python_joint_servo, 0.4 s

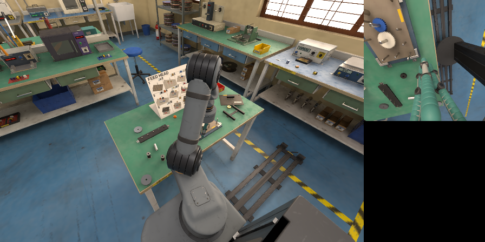R joints 14 43 23 123 -10 40 -7, 377 -295 84, 0 0 -100, -87 -50 0, 14. Torso joints 727. Base. Camera 5 122 762, 56 -40 -72, -58 -81 0
arm.servo_j([0.252, 0.744, 0.410, 2.141, -0.178, 0.691, -0.128])
arm.gripper.move(0.014)
torso.move(0.727)
base.move(0.000, 0.000, 0.000)

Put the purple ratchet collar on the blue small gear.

arm.servo_j([0.389, 0.550, 0.594, 1.673, -0.269, 1.021, -0.168])
arm.gripper.move(0.007)
